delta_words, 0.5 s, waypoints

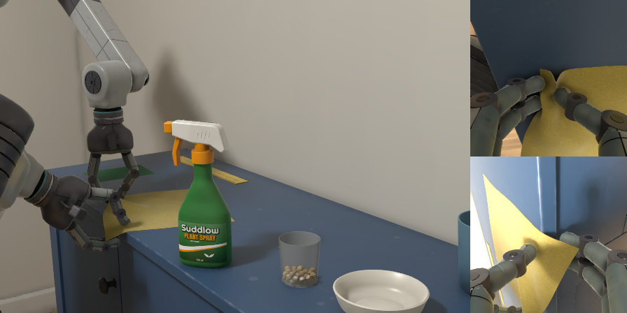R -223 389 1090, 64 62 45, -51 78 -35, 23, tips 0 -20 145, 12 19 146, -12 19 146. L -259 375 1274, 0 100 0, 95 0 30, 9, tips 0 13 145, 12 -12 146, -12 -13 146. Camera 1191, 0 23 97, 100 2 0

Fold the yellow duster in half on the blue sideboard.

R left 3 up 2 near 2 close 14t500507500i500493500m500493500 L right 4 down 3 away 2 tipaway 0 close 9t500492501i500509500m500509500
